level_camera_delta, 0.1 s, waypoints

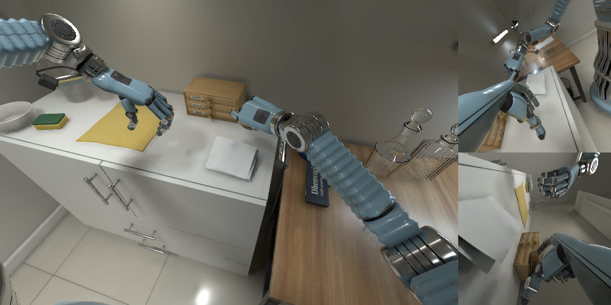R 73 392 519, 29 70 66, -85 -12 51, 52, tips 16 34 128, 16 135 128, 7 69 66, -9 64 58, -22 62 51. L -229 345 432, -21 98 -3, -97 -22 -6, 57, tips 16 -52 128, 25 -126 128, 6 -126 128, -11 -127 123, -28 -129 106. Camera 496, 0 72 70, 100 0 0

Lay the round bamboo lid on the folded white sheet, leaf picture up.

R459506438499500499485t500505501i500491501m500500500r500500500l500500500 L501500500501500500500t500500500i500500501r500500500l500500500
